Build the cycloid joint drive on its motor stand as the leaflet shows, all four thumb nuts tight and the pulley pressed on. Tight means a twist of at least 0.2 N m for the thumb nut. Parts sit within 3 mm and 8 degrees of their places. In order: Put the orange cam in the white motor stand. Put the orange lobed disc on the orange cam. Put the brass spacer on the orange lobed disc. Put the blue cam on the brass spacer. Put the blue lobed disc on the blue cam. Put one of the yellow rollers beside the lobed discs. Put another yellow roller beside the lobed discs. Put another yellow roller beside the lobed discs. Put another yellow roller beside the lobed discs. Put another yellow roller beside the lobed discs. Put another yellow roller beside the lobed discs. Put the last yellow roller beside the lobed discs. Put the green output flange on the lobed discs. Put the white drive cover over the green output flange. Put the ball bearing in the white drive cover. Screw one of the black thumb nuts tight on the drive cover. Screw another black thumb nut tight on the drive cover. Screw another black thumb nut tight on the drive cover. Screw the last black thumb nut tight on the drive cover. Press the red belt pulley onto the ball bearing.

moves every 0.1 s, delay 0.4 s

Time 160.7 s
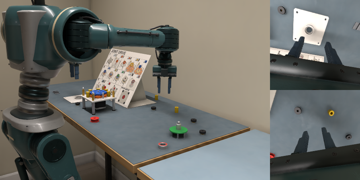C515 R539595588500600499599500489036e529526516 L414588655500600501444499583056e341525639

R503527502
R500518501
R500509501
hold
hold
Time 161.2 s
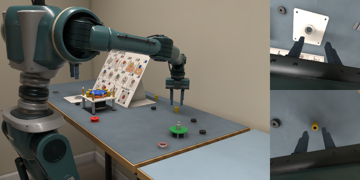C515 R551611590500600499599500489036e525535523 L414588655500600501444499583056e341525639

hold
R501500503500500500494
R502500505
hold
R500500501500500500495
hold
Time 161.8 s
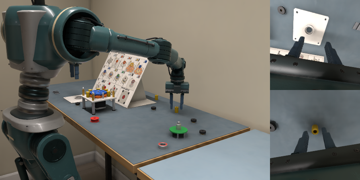C515 R551614590500600499599500489036e524536524 L414588655500600501444499583056e341525639

R500500500500500500495
hold
R500500500500500500495
hold
R500500500500500500495
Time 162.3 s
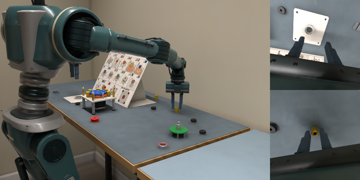C515 R551614591500600499599500489021e523537526 L414588654500600501444499583056e341525639

hold
R500500500500500500495
hold
R500500500500500500504
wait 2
R500493500
R500484500
R499475500
R497469500
R491471499500501501500
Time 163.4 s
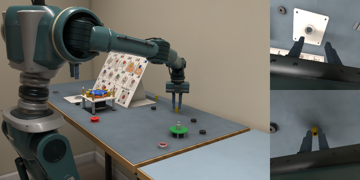C515 R551613591500600499599500489017e523536525 L414588655500600501444499583056e341525639

R482476498500502501500
R470480497
R460482495500502500500
R452484493
R449486491500502501500
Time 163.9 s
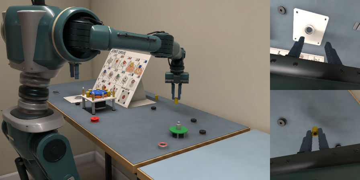C515 R548599591500600500599500488017e527528520 L414588655500600501444499583056e341525639

R452488492e503489495
R455490494499502501500 Le500501500
R457491497
R458491499500501500500
R459493501500502500500
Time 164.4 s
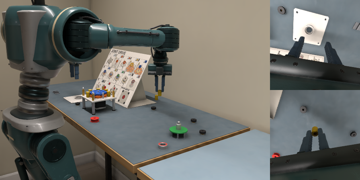C515 R524590588500600500599500485017e530522513 L414588655500600500444499583056e341526639

R459492503
R458493503500502501500
R457495504
R457496505500502500500
R457496506
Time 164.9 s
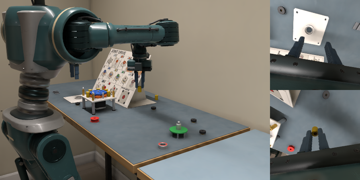C515 R501585587500600500598500482017e528518518 L414588654500600501444499583056e341526639

R457497505500501500500
R457499503500502501500
R456500503
R456502503500501500500
R461504502500502500500
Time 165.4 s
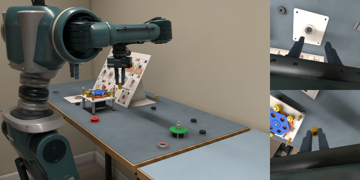C515 R477582589500600500598500479017e522517531 L414588655500600501444499583056e341526639

R468507501
R479510501
R490512501
R496508501
hold
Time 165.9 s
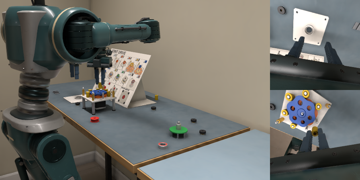C515 R454584590500600500597500476017e512519544 L414588655500600501444499583056e341526639

hold
hold
R500500499
R499500498
R499501499
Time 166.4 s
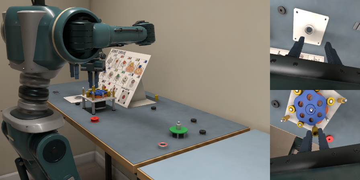C515 R450587591499600500597501475017e510521545 L414588655500600501444499583056e341526639

R500503500
R500504500
R500504500
R500504500
R500504500
R500505499
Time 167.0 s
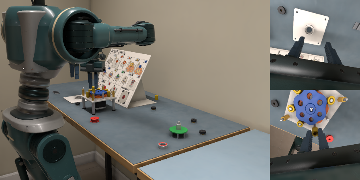C515 R450588590499600500597501476017e510522545 L414588655500600501444499583056e341526639

R500505499
R500504500
R500504500
R500504500
R500504500
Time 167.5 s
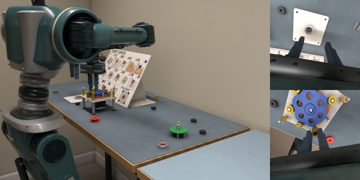C515 R450591590499600500597501476017e510523545 L414588655500600501444499583056e341526639

R500504499
R500504499
R500504499
R500505499
R500504499
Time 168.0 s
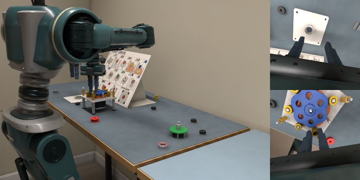C515 R450593590499600500597501476017e509524545 L414588655500600501444499583056e341526639

hold
hold
hold
R500500499499500500515
R500500499499500500508
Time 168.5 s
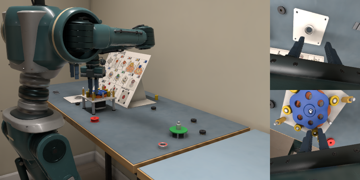C515 R450595590499600500597501476017e509525545 L414588655500600501444499583056e341526639

R500500500
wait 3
R500492500
R501484499500500500505
R511478497500499499500
R522476495500498499505
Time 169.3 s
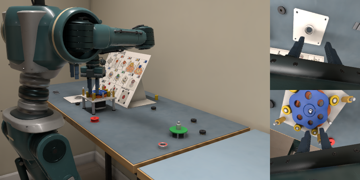C515 R450595590499600500597500476025e509525546 L414588655500600501444499583056e341526639

R534485493503498499500
R542495491506498499500
R545500489508497499500
R546501488509497498500
R547502487509497498500
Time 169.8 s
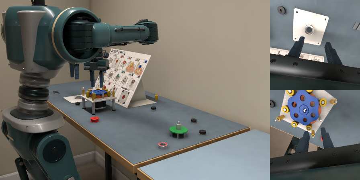C515 R459585588501600502597500478031e516519539 L414588655500600500444499583056e341526639

R547502487509497498503
R546502490509498498500
R546501494509498498500
R545502498509497499500
R544504501509497499503
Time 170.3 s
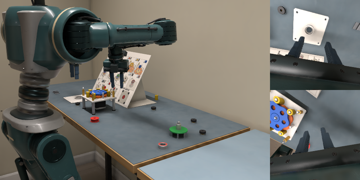C515 R484585582503598518599500483034e530519514 L414588655500600500444500583056e341526639

R544507507511497498500e503505470
R544509514514497498500e501507475
R545511520515496499500
R545514525516496499500
R541518530516496499500
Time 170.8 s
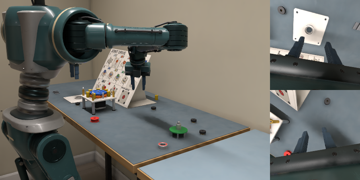C515 R509587581504593536599500489037e534521493 L414589654500600501444499583056e341526639

R536519533516496499503
R528519533516497499500e497519514
R520518533516497499500
R512516535512497499500
R506516538507499499500
